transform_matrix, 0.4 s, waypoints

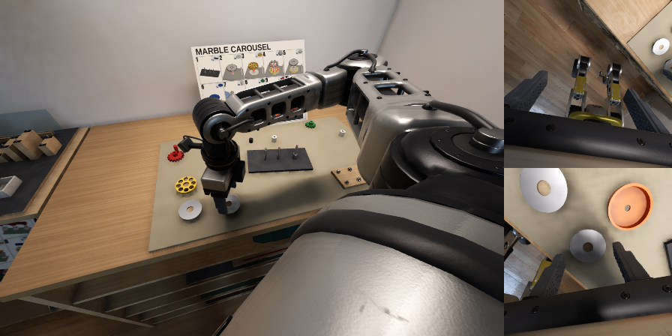R 327 -209 856, 0 -1 -100, 55 -84 0, 69. L 317 129 1114, 0 0 -100, 0 -100 0, 110. Base. Head -46 46. Camera 96 -58 1230, 49 -50 -72, -72 -70 0
right matrix: 0.837 0.547 -0.004 0.327 0.547 -0.837 -0.006 -0.209 -0.006 0.003 -1.000 0.856; gripper: 0.069
left matrix: 1.000 -0.001 0.000 0.317 -0.001 -1.000 0.000 0.129 0.000 0.000 -1.000 1.114; gripper: 0.110
base: 0.000 0.000 0.000
head: -0.797 0.798

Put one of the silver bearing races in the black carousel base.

right matrix: 0.837 0.548 -0.002 0.327 0.548 -0.837 -0.005 -0.208 -0.005 0.003 -1.000 0.829
left matrix: 1.000 0.000 0.000 0.317 0.000 -1.000 0.000 0.128 0.000 0.000 -1.000 1.114
